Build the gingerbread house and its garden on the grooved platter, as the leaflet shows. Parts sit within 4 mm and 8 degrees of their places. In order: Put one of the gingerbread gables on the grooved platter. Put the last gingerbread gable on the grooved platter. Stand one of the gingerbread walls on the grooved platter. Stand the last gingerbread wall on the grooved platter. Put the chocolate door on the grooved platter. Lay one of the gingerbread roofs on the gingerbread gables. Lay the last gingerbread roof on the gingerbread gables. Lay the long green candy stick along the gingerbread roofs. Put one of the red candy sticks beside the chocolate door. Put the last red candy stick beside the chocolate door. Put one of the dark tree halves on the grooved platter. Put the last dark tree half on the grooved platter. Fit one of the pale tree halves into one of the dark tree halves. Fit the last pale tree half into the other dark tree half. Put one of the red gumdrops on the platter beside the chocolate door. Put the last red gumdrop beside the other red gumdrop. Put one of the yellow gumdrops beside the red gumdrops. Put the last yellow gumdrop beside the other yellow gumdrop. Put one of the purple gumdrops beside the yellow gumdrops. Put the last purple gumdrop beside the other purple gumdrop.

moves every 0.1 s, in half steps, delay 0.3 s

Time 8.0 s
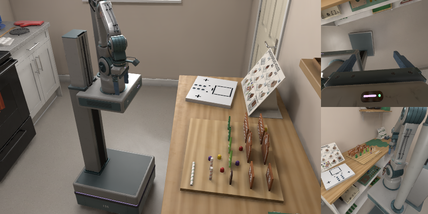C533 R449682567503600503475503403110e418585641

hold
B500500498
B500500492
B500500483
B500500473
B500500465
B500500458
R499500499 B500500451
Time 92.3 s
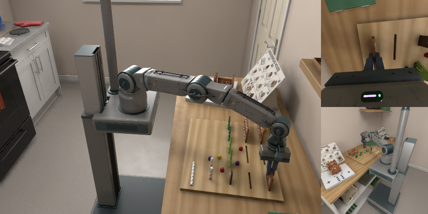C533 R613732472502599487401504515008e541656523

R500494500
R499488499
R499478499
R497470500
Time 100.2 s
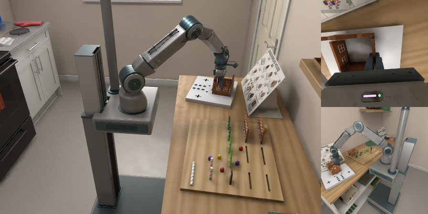C533 R590727651514599499468504405006e534616603

R500506500
R500504500
R500502500
R500502500
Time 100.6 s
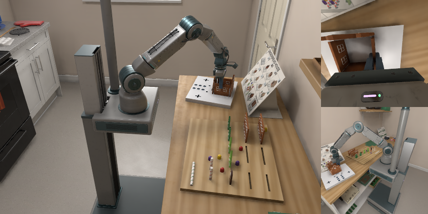C533 R590728651514599499468504405006e534616603

R500504500
R500504500
R500504500
R500504500
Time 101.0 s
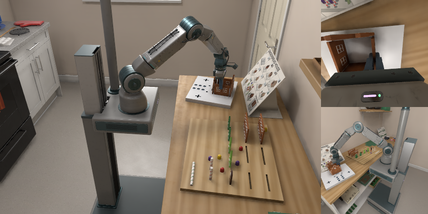C533 R590729651514599499468504405006e535617603

R499504499
R499504499
R500504500
hold
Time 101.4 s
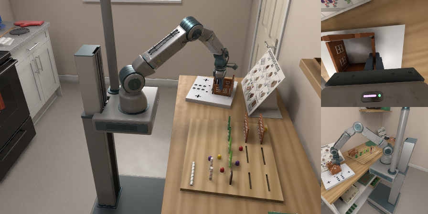C533 R590730651514599499468504405006e535617604

R500504500
hold
R500504500
R500506500
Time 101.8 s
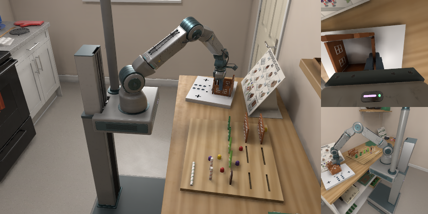C533 R590731651514599499468504405006e535618604

R499506499
R500500500
hold
hold
hold
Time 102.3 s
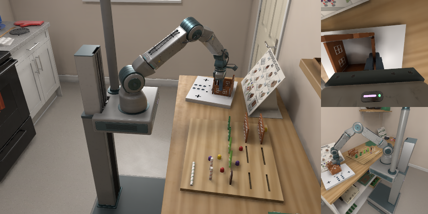C533 R590731651513599499468504405006e535618604

hold
hold
R500500500500500500520
hold
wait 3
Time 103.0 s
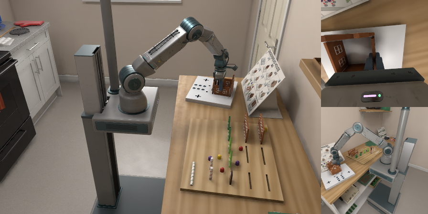C533 R590731651513599499468504405021e535618604

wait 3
R499492499500500500526
R499480499
R500468500
R500458500
R500444497
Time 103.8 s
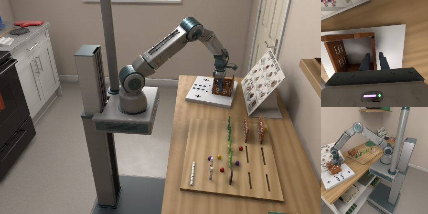C533 R590730651513599499468504405041e535618604

R496436487
R483440463499502499500
R471450433
R466460413500500497500
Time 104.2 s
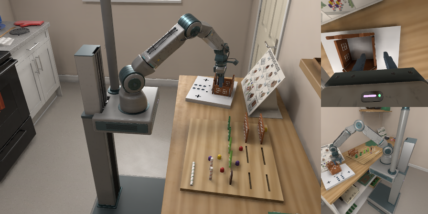C533 R590721650514599499468504405052e532613602

R468468405499500496500
R473476401499500496500
R478482398499498496500
R484490395497498494500e467466446
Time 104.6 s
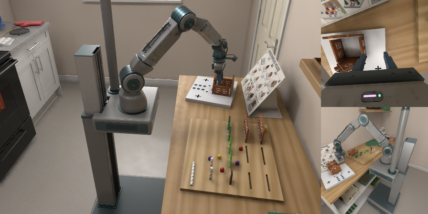C533 R585711636516599499468504405052e525602594

R487496392497498494500
R488500397497496494500
R488500397497496494500
R491500399497496494500
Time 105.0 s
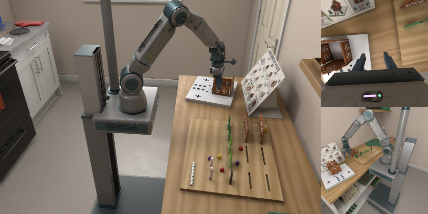C533 R581708615520598498469504405052e516593583

R497498400499496493500
R497500397497496491500
R494502391497496491500
R494500391496496493500
